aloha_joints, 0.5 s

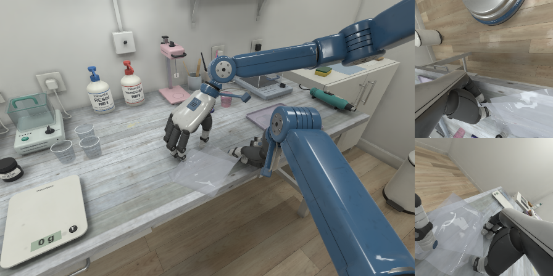R joints 30 46 -42 85 75 -51 -45, 735 -314 22, 9 -3 -100, 52 85 2, 66, tips 22 24 177, 30 112 178, 6 111 178, -18 112 173, -39 115 155. L joints 27 -2 -68 87 -162 64 68, 586 -313 28, 80 -37 -47, 59 33 74, 0, tips 19 -54 178, 24 -72 178, 9 -63 92, -14 -60 82, -31 -59 74. Torso joints 502. Camera 546 229 507, 19 -77 -61, -97 -25 0
[0.473, -0.038, -1.186, 1.520, -2.824, 1.121, 1.191, 0.00, 0.019, -0.054, 0.178, 0.024, -0.072, 0.178, 0.009, -0.063, 0.092, -0.014, -0.060, 0.082, -0.031, -0.059, 0.074, 0.515, 0.798, -0.735, 1.488, 1.307, -0.889, -0.787, 0.49, 0.022, 0.024, 0.177, 0.030, 0.112, 0.178, 0.006, 0.111, 0.178, -0.018, 0.112, 0.173, -0.039, 0.115, 0.155, 0.502]

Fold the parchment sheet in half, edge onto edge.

[0.492, -0.026, -1.197, 1.528, -2.806, 1.122, 1.204, 0.00, 0.022, -0.064, 0.175, 0.025, -0.065, 0.176, 0.009, -0.063, 0.092, -0.015, -0.060, 0.082, -0.030, -0.059, 0.074, 0.523, 0.791, -0.745, 1.475, 1.292, -0.898, -0.780, 0.51, 0.020, 0.021, 0.177, 0.030, 0.111, 0.178, 0.006, 0.111, 0.178, -0.018, 0.112, 0.173, -0.039, 0.114, 0.155, 0.502]
